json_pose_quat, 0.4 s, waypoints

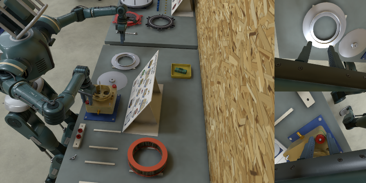R 351 -90 933, 0 0 -100, -95 32 0, 32. L 456 472 972, 0 -18 -98, 2 -98 18, 43. Base. Camera 769 -1126 2019, -10 72 -68, 99 12 -1
{"right": {"position": [0.351, -0.090, 0.933], "rotation": [0.002, 0.581, -0.814, -0.001], "gripper": 0.032}, "left": {"position": [0.456, 0.472, 0.972], "rotation": [0.088, 0.996, 0.011, 0.000], "gripper": 0.043}, "base": [0.000, 0.000, 0.000]}

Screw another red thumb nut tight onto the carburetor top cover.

{"right": {"position": [0.350, -0.090, 0.933], "rotation": [0.000, 0.862, -0.506, -0.002]}, "left": {"position": [0.456, 0.472, 0.973], "rotation": [0.088, 0.996, 0.011, 0.001]}}
